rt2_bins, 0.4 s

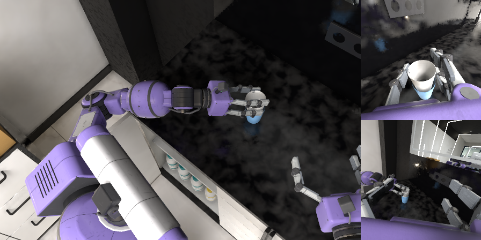R 529 -274 1248, 68 73 -7, 73 -68 -2, 128. L 675 10 1005, 72 -63 -30, -63 -77 11, 61. Camera 134 -310 2070, 27 38 -88, 67 -73 -11

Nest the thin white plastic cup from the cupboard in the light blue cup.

0 128 128 128 128 128 128 0 128 129 123 128 128 128 134
